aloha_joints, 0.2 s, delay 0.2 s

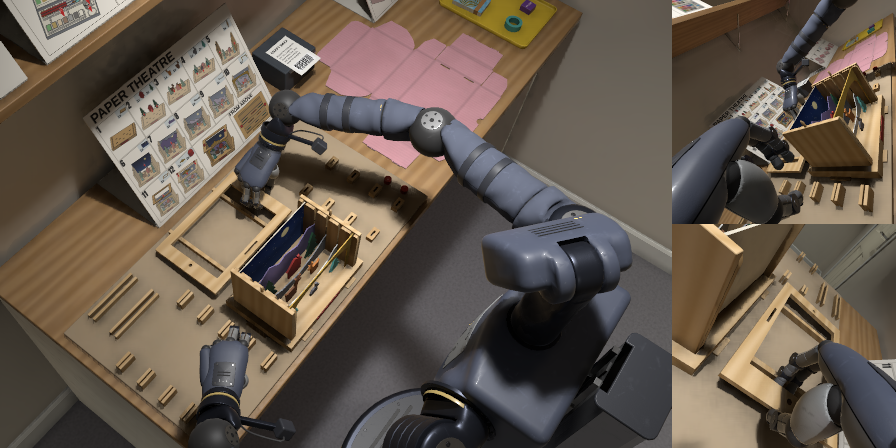R joints 85 16 -106 38 139 -67 -83, 665 -107 866, 1 0 -100, -1 100 0, 22, tips 15 29 124, 24 66 125, 6 66 126, -9 41 57, -21 41 52. L joints 122 97 -125 130 119 -33 -38, 418 243 1013, 26 -36 -90, -53 72 -44, 31, tips 15 -23 124, 24 -70 125, 6 -69 125, -10 -40 66, -21 -39 60. Torso joints 662. Base. Camera 83 539 2194, 27 -45 -85, -80 -60 7
[2.137, 1.691, -2.176, 2.268, 2.077, -0.579, -0.661, 0.33, 0.015, -0.023, 0.124, 0.024, -0.070, 0.125, 0.006, -0.069, 0.125, -0.010, -0.040, 0.066, -0.021, -0.039, 0.060, 1.491, 0.282, -1.843, 0.655, 2.418, -1.169, -1.441, 0.23, 0.015, 0.029, 0.124, 0.024, 0.066, 0.125, 0.006, 0.066, 0.126, -0.009, 0.041, 0.057, -0.021, 0.041, 0.052, 0.662, 0.000, 0.000, 0.000]

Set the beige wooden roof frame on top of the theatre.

[2.135, 1.691, -2.174, 2.269, 2.076, -0.579, -0.660, 0.33, 0.015, -0.023, 0.124, 0.024, -0.070, 0.125, 0.006, -0.070, 0.125, -0.010, -0.040, 0.066, -0.021, -0.039, 0.060, 1.581, 0.298, -1.827, 0.683, 2.417, -1.232, -1.379, 0.07, 0.019, 0.063, 0.110, 0.022, 0.048, 0.119, 0.005, 0.048, 0.118, -0.010, 0.043, 0.056, -0.022, 0.041, 0.051, 0.662, 0.000, 0.000, 0.000]
